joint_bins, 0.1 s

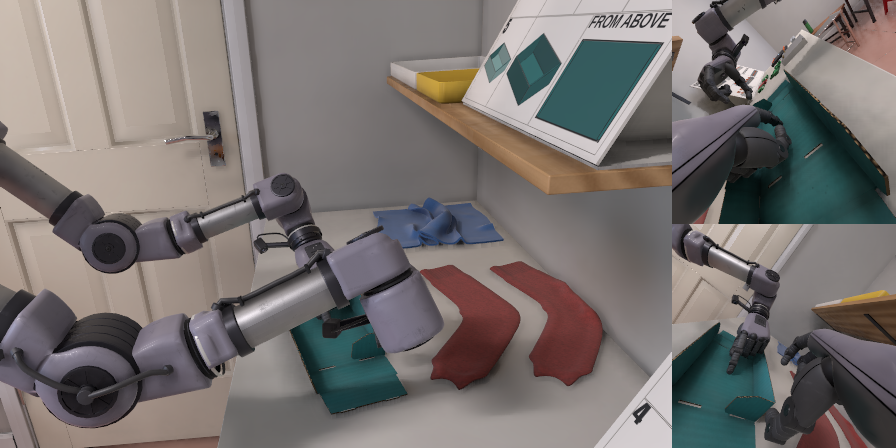R joints 43 8 66 72 -86 -68, 652 -134 83, 15 50 -85, 24 82 53, 42, tips 15 8 118, 24 85 120, 5 44 74, -11 40 66, -27 37 60. L joints 38 -12 67 36 -88 -81, 614 26 -4, 18 -17 -97, -1 98 -18, 0, tips 32 -78 95, 27 -115 119, 5 -40 64, -11 -37 58, -27 -36 55. Torso joints 363. Base. Camera 413 -789 490, 25 90 -35, 95 -29 -6

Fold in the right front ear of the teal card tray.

123 131 135 132 124 128 109 128 128 128 128 128 128 128 128 128 128 128 128 128 128 128 128 128 128 128 128 128 0 128 128 128 128 129 128 128 128 128 128 128 128 128 128 128 128 128 128 128
